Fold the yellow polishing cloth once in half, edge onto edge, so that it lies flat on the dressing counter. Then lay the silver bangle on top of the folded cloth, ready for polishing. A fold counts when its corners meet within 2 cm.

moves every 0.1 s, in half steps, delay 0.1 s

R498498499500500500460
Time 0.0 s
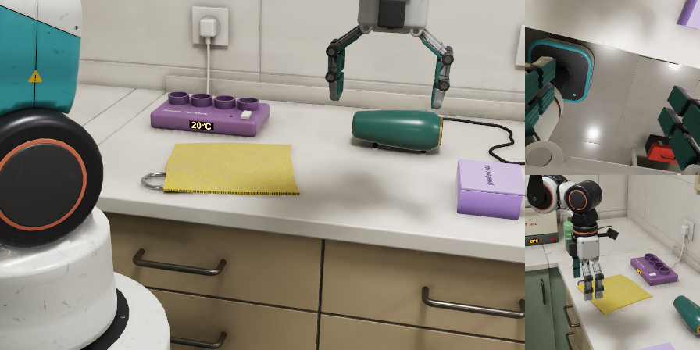C523 R542566472500600500597500477120e455456406

R492500514500498500460
R481504536500496500460
R472510560500492500460
R463516581500490500460
R459520590500488500460
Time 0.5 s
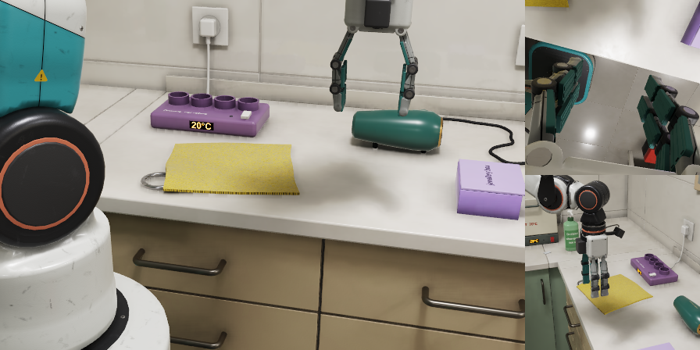C523 R538568482500600499598500482065e457457408

R459522590502488501478
R461526589502490501500
R461530589502490501500
R464534587502488501500
R465540583502488501500
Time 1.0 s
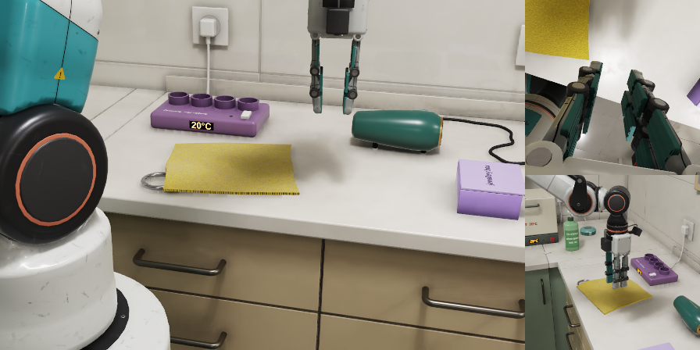C523 R527576508500600499600500492032e463460422

R463546581502488501500
R464552579502490501500
R467556568502490501500
R472558552502490501500
R479552536502492501500
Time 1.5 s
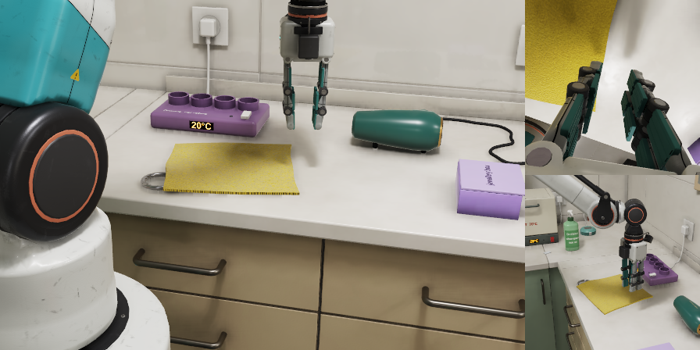C523 R517593530500600500600500504032e469469442

R484546518500494500500
R490530505500496500500
hold
hold
hold
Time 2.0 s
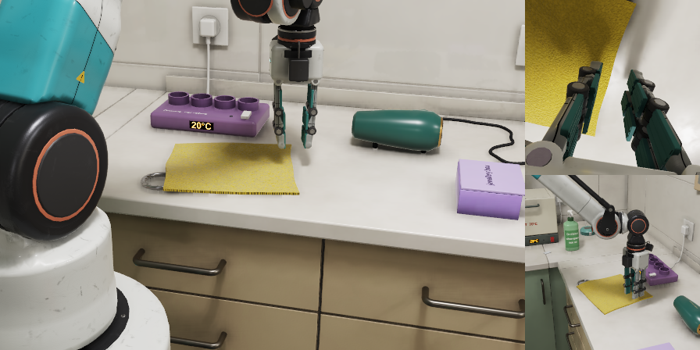C523 R515600533500600500600500507032e470472447

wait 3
R499496498
hold
R501496498
R501496498
hold
R499502498
R494518498
